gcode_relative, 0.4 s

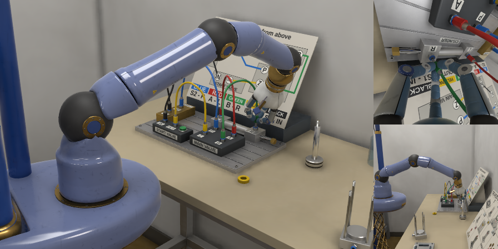R 671 224 87, 3 51 -86, -4 86 51, 7, tips 0 -9 144, 12 6 145, -11 6 146. Base. Camera -268 -1024 731, 44 80 -40, 87 -49 0

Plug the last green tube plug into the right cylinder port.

G91 G1 X-0.1 Y0.7 Z-6.9 A0.0 B0.0 C0.0 S0.0
M100 (middle) 0.9 0.1 0.0
